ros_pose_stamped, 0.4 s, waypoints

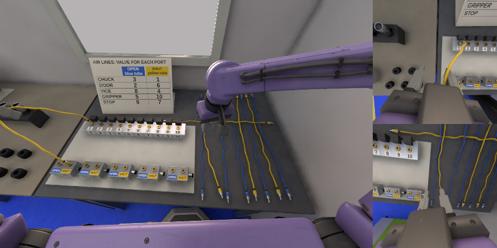R 403 -90 1091, 9 2 -100, 21 -98 0, 25. L 471 628 1110, 33 -7 -94, -24 -97 0, 51. Base. Camera 124 -2 1487, 60 -2 -80, -3 -100 0
right_pose: {position: {x: 0.4027, y: -0.0903, z: 1.0911}, orientation: {x: -0.993, y: -0.105, z: -0.044, w: 0.005}}
right_gripper: {position: 0.0250}
left_pose: {position: {x: 0.4708, y: 0.6280, z: 1.1101}, orientation: {x: 0.978, y: -0.118, z: 0.169, w: 0.018}}
left_gripper: {position: 0.0508}
base: {forward: 0.0000, left: 0.0000, turn_left: 0.000}

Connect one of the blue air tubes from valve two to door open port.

right_pose: {position: {x: 0.4027, y: -0.0901, z: 1.0911}, orientation: {x: -0.993, y: -0.105, z: -0.044, w: 0.005}}
left_pose: {position: {x: 0.4542, y: 0.6031, z: 1.1529}, orientation: {x: 0.970, y: -0.222, z: 0.096, w: 0.020}}
left_gripper: {position: 0.0519}
